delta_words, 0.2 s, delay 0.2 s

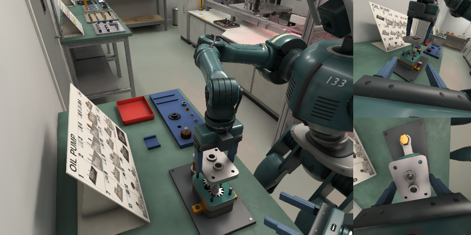R 93 466 457, 0 100 -1, 93 1 35, 84. L 222 494 333, -75 13 65, 66 1 75, 75. Base. Camera 631, -1 57 82, 100 2 0

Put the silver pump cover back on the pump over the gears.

R right 1 down 5 near 1 close 11 L right 0 B500500500
